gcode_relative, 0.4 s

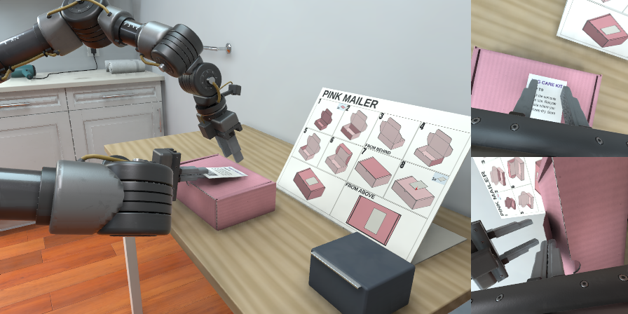R 616 63 95, 95 25 -17, -17 -4 -98, 0. L 700 82 126, 40 10 -91, 25 -97 0, 38. Base. Camera 409 -725 425, 33 88 -34, 94 -35 0

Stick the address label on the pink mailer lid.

T1 G91 G1 X-1.3 Y-0.3 Z-6.9
T2 G91 G1 X3.8 Y1.1 Z-17.2 A0.0 B0.0 C0.0 S40.9
